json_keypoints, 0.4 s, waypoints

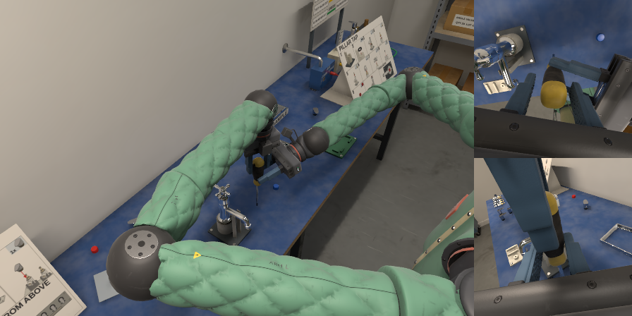R 654 18 179, 43 87 -26, 90 -44 -1, 31. L 655 19 221, 0 3 -100, -43 -90 -3, 48. Base. Camera 232 652 965, 45 -57 -68, -80 -60 -3
{"right": {"points": [603.1, -86.3, 210.5, 631.5, 28.9, 179.4, 676.9, 6.4, 179.0]}, "left": {"points": [654.7, 14.9, 340.9, 640.3, -11.9, 219.9, 669.8, 49.7, 222.0]}, "base": [0.0, 0.0, 0.000]}

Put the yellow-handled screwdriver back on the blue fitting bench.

{"right": {"points": [602.3, -87.1, 210.9, 644.5, 21.2, 179.5, 662.5, 12.3, 179.4]}, "left": {"points": [655.2, 15.2, 393.6, 640.2, -12.2, 272.8, 670.4, 49.0, 274.5]}, "base": [0.1, 0.0, -0.001]}
